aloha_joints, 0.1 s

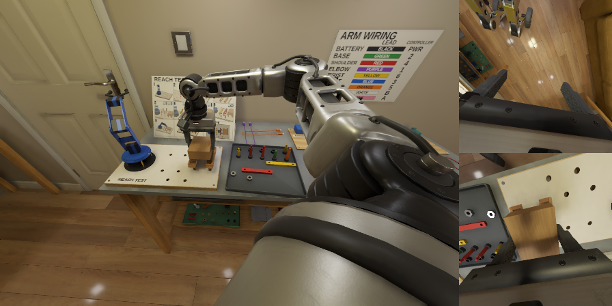R joints 102 58 -107 90 -84 83 -98, 478 -335 111, 0 0 -100, 78 62 0, 76. L joints 20 113 20 124 -46 109 -139, 236 327 344, 0 0 -100, 0 100 0, 110. Torso joints 371. Base. Head -48 40. Camera 97 -64 455, 51 -57 -64, -75 -67 0
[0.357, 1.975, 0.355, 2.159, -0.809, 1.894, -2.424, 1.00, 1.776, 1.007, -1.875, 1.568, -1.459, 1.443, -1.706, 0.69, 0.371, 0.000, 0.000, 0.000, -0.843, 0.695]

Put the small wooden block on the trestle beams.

[0.358, 1.975, 0.355, 2.159, -0.809, 1.894, -2.423, 1.00, 1.760, 1.009, -1.880, 1.575, -1.471, 1.428, -1.701, 0.60, 0.372, 0.000, 0.000, 0.000, -0.842, 0.694]
